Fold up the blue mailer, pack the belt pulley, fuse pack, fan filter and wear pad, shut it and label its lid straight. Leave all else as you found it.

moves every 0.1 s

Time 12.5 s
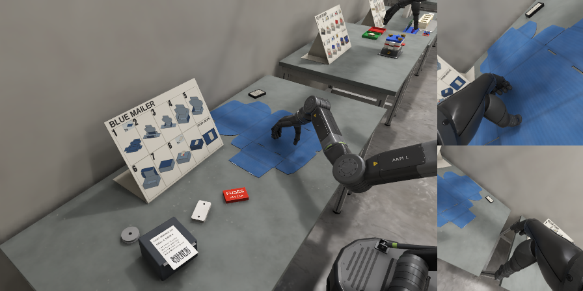C537 R690589580500600500421499561096t515488623i521606624m504606625r487607622l472604602e774569533 L572685510501600499573498432065t515493625i521413626m504413625r488412622l472410609e598650416

hold
L500500498501500500500
L500502498503500501500
L499503498503500502500
L499503499
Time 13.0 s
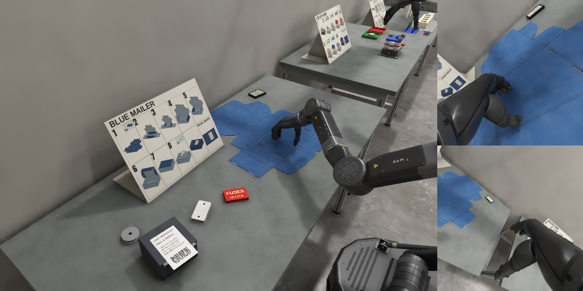C537 R689589580500600500421499561096t515488623i521606624m504606625r487607622l472604602e774569533 L571686509500600502573502432065t515493625i521413626m504413625r488412622l472410609e598652414

L499503499
L500504499
L500503500
L500503500
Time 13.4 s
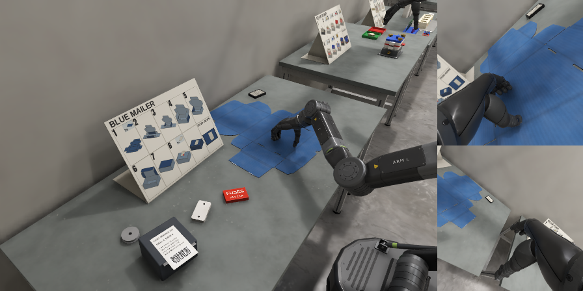C537 R690589580500600500421499561096t515488623i521606624m504606625r487607622l472604602e774569533 L571688510500600502573502432065t515493625i521413626m504413625r488412622l472410609e599652414

L500503499
L500503498
L500502499
L500502499
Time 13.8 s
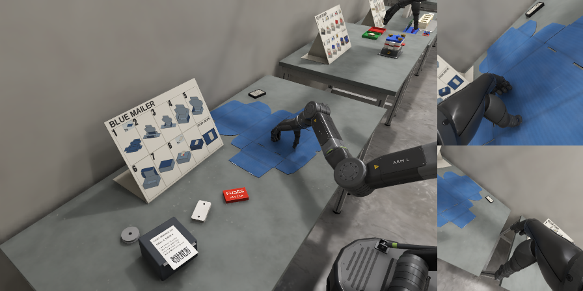C537 R690589580500600500421499561096t515488623i521606624m504606625r487607622l472604602e774569533 L571689510500600502573502432065t515493625i521413626m504413625r488412622l472410609e599653414

L500503499
L500504499
L500499499
hold
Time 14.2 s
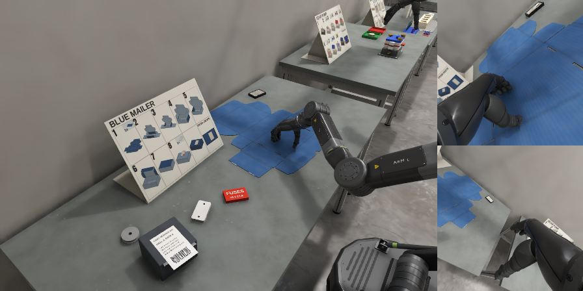C537 R690589580499600500421499561096t515488623i521606624m504606625r487607622l472604602e774569533 L571689510500600502573501432065t515493625i521413626m504413625r488412622l472410609e599653414

hold
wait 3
L500500499
L501501498499500499500
L502503497
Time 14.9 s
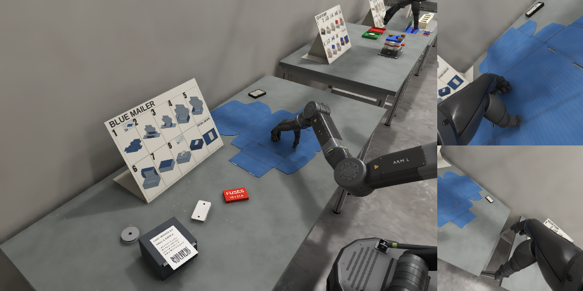C537 R690589580500600500421499561096t515488623i521606624m504606625r487607622l472604602e774569533 L571689510500600502573501432065t515493625i521413626m504413625r488412622l472410609e599653414

Lt500501499
L502503498
L504503496
L508502493t500502500
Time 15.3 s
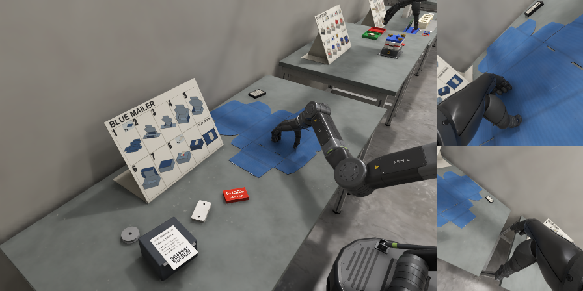C537 R690589580500600500421499561096t515488623i521606624m504606625r487607622l472604602e774569533 L572690509500600501573501432066t515493624i521413626m504412625r488412622l472410609e599653414

L512502490t500502500
L514503488m500502500
L515503487499499500500m500502500
L516503487t500502501
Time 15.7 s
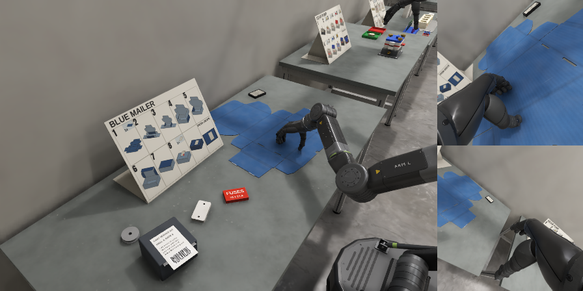C537 R690589580499600500421499561096t515488623i521606624m504606625r487607622l472604602e774569533 L577690505500600501573501432065t515493624i521413626m504412625r488412622l472410609e600655410

L517503487500499499500m500502501
L516503487500499499500
L515504487m500501500
L516504487499499500500t500503500m500501500
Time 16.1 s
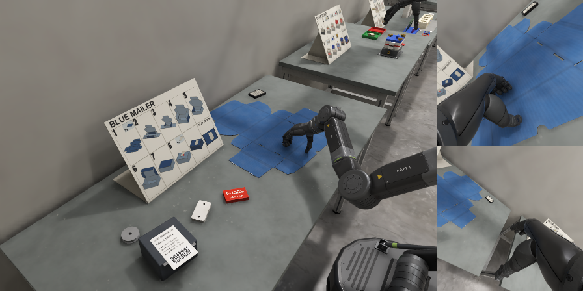C537 R690589580500600500421499561096t515488623i521606624m504606625r487607622l472604602e774569533 L582689502500600502574501433065t515493625i521413626m504412626r488412622l472410609e601658406

L516503487t501500500
L516503487499499500500t500494500i500503500m500502500
L516503487500499500500t501491500i500505500
L516503486t500494500
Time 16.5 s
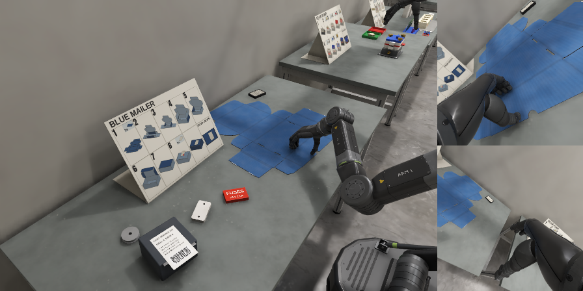C537 R690589580499600500421499561096t515488623i521606624m504606625r487607622l472604602e774569533 L589689497500600501575501434054t514484624i521415626m504415626r488412622l472410609e603661403

L516503486500499500500t501506500i500501500m500502500r500504500l500501500
L516503487t500516500i500496500m500498500r500501500l500500501
L516503488t500512500i500495500m500498500
L516503488499499499500t500506500m500498500r500498500
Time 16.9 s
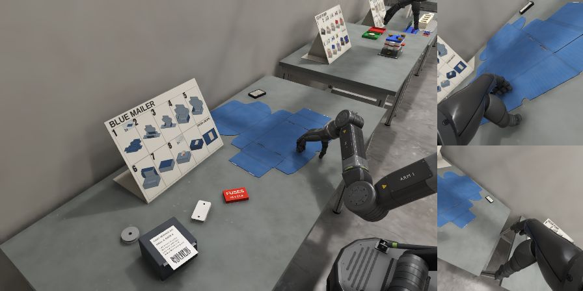C537 R690589580499600500421499561096t515488623i521606624m504606625r487607622l472604602e774569533 L595690492500600502576501434065t515493624i521414626m504412625r488414622l472410609e604663399

L516503487
L515503487499499499500t500499500m500502500
L515503487499499499500m500503500
L516503487i500501499m500504500
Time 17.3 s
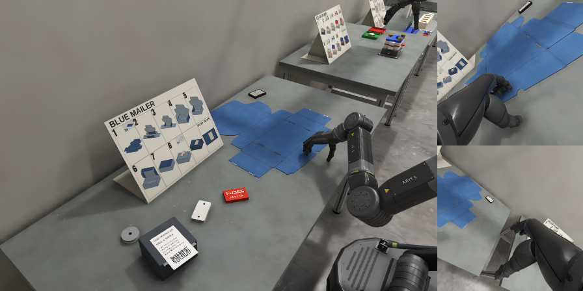C537 R690589580499600500421499561096t515488623i521606624m504606625r487607622l472604602e774569533 L601690488500600502576501436068t515494625i521411626m504410625r488412622l473412610e606665396

L516503487499499499500m500505500
L515503487499499499500
L515503487m500505501
L516503487499499499500i500500501m500505501
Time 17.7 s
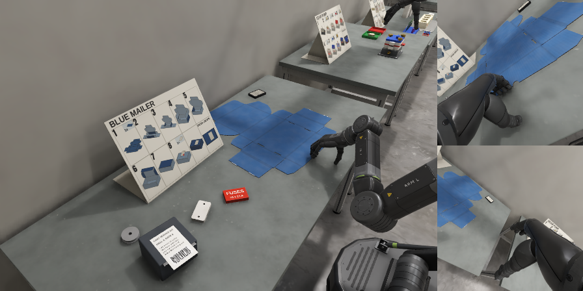C537 R690589580499600500421499561096t515488623i521606624m504606625r487607622l472604602e774569533 L607690483500600502577501437065t515493624i521412625m504414625r488412622l473412610e609667393

L516502488499499499500m500500501
L515502488m500498500
L515502488500499500500t500502500
L515502488
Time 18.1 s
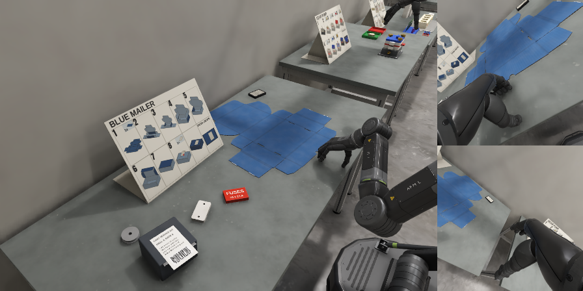C537 R690589580499600500421499561096t515488623i521606624m504606625r487607622l472604602e774569533 L613690479500600501578501438065t515492624i521413626m504412626r488412622l473412610e611669391

L515503488500499499500
L514503487
L515502487499499500500t500503500
L514502488499499500500t500501500
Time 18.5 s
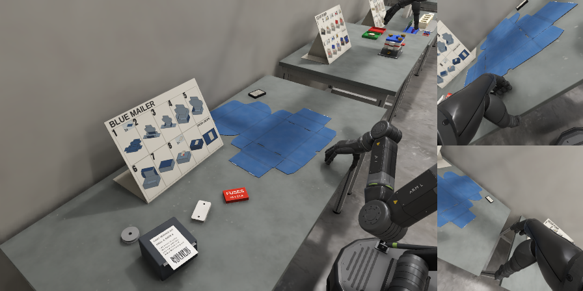C537 R690589580499600500421499561096t515488623i521606624m504606625r487607622l472604602e774569533 L618690475500600502579501438067t515494624i521413626m504411625r488412622l473412610e614671388

L512502491
L508503493t500499500m500503500
hold
L501502497
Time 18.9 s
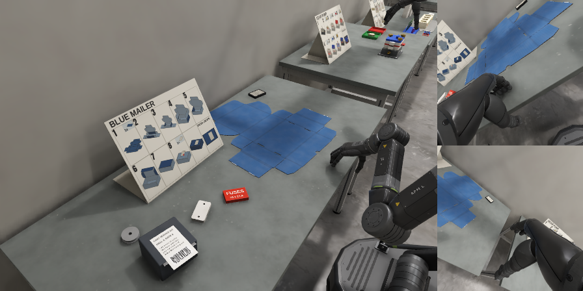C537 R690589580499600500421499561096t515488623i521606624m504606625r487607622l472604602e774569533 L623691472500600502579501439067t515494624i521412626m504411625r488412622l473412610e616672387

Lm500503501
hold
L500502499i500501499m500503500
L498498501
L494491504498500498500m500504500
